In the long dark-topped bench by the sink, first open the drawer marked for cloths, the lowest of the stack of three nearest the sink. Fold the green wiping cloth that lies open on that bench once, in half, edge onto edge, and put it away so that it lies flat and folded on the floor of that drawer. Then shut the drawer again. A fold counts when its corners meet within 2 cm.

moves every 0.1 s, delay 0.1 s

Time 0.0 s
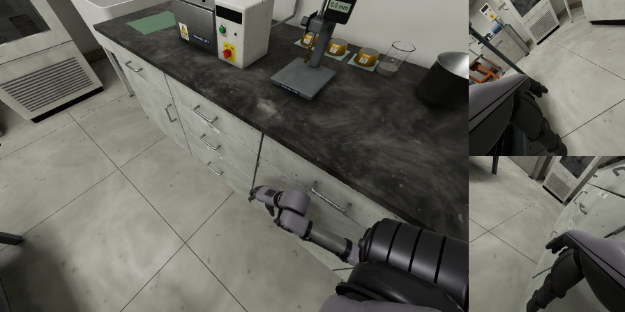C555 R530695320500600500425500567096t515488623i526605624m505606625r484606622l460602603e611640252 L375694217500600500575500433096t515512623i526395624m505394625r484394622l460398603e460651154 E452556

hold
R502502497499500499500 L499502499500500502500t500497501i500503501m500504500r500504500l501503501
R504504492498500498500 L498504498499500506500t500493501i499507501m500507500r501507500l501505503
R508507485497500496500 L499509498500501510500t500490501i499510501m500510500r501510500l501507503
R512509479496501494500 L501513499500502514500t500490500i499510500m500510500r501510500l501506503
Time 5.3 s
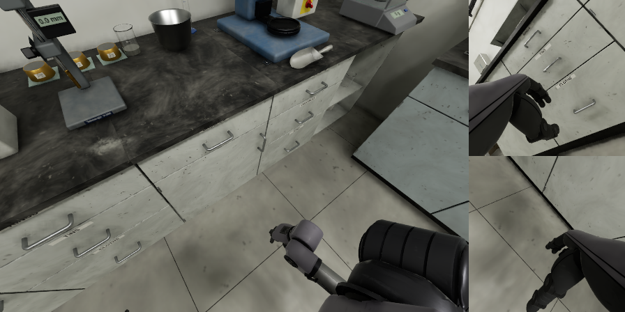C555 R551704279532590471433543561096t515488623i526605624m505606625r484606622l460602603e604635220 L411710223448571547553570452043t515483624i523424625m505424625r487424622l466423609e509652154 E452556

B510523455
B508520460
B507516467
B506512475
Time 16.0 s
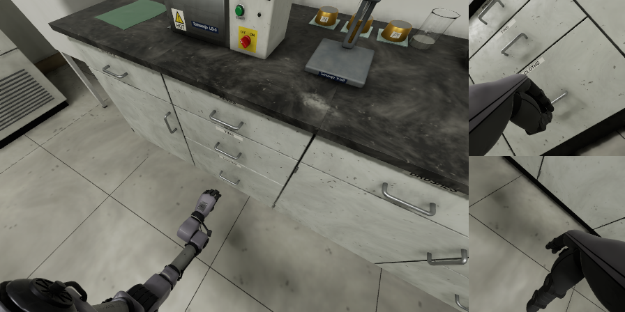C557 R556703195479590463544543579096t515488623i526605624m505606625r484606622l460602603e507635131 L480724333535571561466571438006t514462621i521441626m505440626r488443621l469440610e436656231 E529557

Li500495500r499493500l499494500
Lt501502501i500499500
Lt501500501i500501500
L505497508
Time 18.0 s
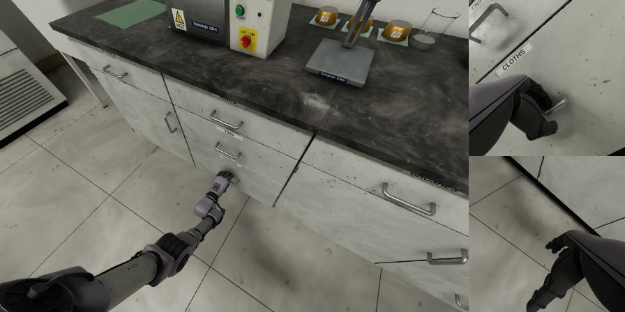C557 R556703195479590463544543579096t515488623i526605624m505606625r484606622l460602603e507635131 L494726357535571561466571438031t515477624i523430625m505431625r487429622l467429610e454650263 E529557

Lt500497500i500504500m500503501r500504500l501504500
Lt500496500i500505500m500504500r500505500
L501500501t500496500i500505500m500505500r500505500l501505500
Lt500496500i500505500m500505500r500505500l501506500
Lt500497500i500505500m500505500r500505500l501506500
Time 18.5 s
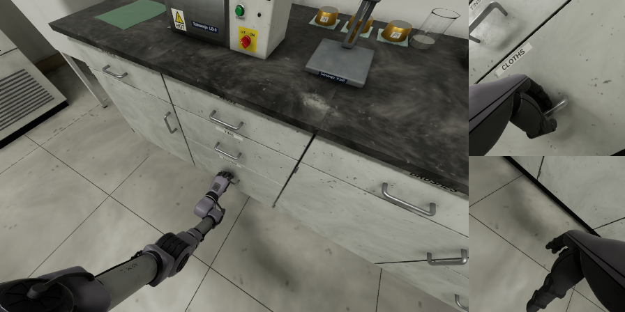C557 R556703195479590463544543579096t515488623i526605624m505606625r484606622l460602603e507635131 L494726357535571561466571438022t515473624i522435625m505436625r488435622l468434610e454650263 E529557

Lt500497500i500505500m500505500r500505500l501506500
Lt500497500i500505500m500505500r500505500l501507500
Lt500496500i500505500m500505500r500505500l501507500
Lt500496500i500505500m500505500r500505500l501507499
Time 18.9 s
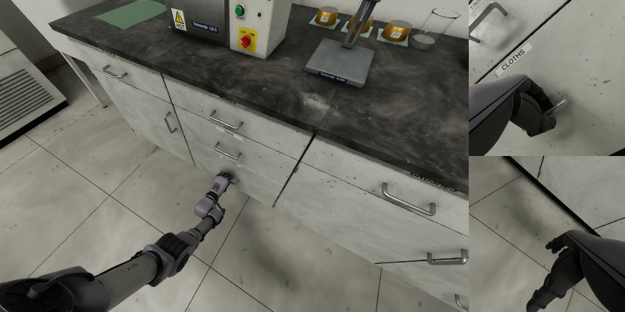C557 R556703195479590463544543579096t515488623i526605624m505606625r484606622l460602603e507635131 L494726357535571561466571438012t515469624i521441625m505442625r488441622l470442610e454650263 E529557

Lt500496500i499505500m500505500r500506500
Lt500496500i499506500m500505500r500506500
Lt500498499i500503499m500501499l500499500
Lt502482493i499509495m500504497r500504498l500501500
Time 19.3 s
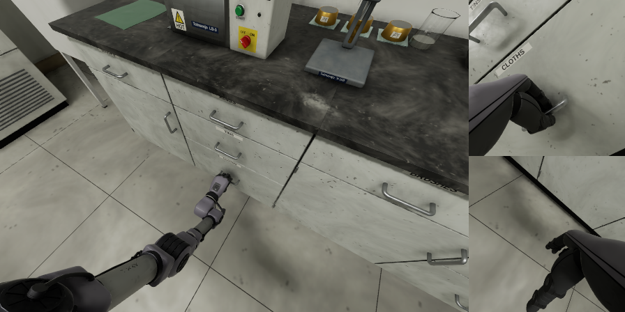C557 R556703195479590463544543579096t515488623i526605624m505606625r484606622l460602603e507635131 L494726357535571561466571438003t515466624i521447626m505448626r489447623l471447609e454650263 E529557

Lt504467484i499515491m500507495r501507497
Lt506461478i498519490m500510495r501508496l500503499
Lt506463479m500509495l500504499
Ll500504499
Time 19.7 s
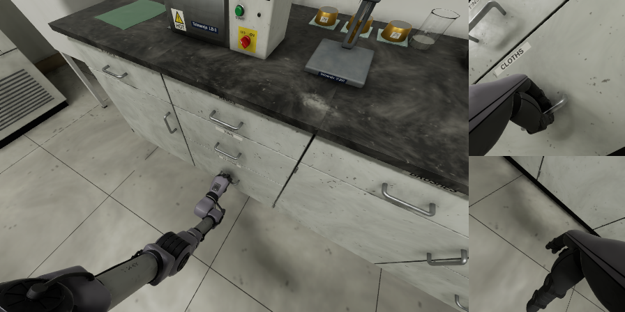C557 R556703195479590463544543579096t515488623i526605624m505606625r484606622l460602603e507635131 L494727357535571561466570438000t514462623i521450624m505451624r489448622l470446609e454649263 E529557

Ll500504499
Ll500504499
Lm500508496l500504499
hold
L499498499
L498498497
L496498495
L495498492
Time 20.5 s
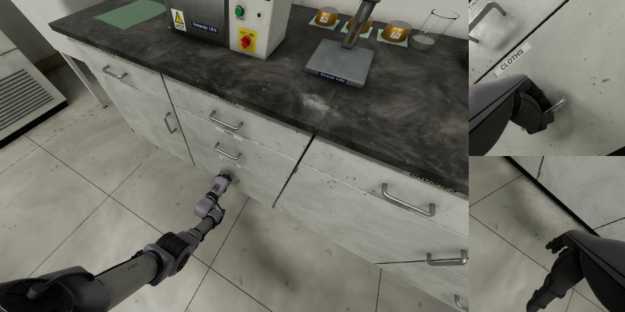C557 R556703195479590463544543579096t515488623i526605624m505606625r484606622l460602603e507635131 L494727357535571561466571438000t514462623i521450624m505451624r489448622l471446609e454650263 E529557

L493498489t506462479i498519490m500508495l500503499
L492498487
L491498486
L491498485
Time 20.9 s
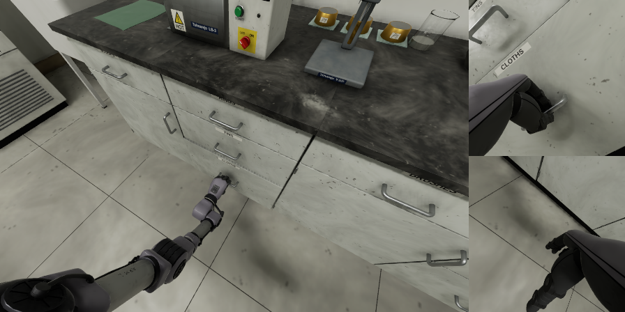C557 R556703195479590463544543579096t515488623i526605624m505606625r484606622l460602603e507635131 L493727354535571561466571438000t514462623i521449624m505451624r489448622l470446609e452651259 E529557

L492498488
hold
L496498494
hold
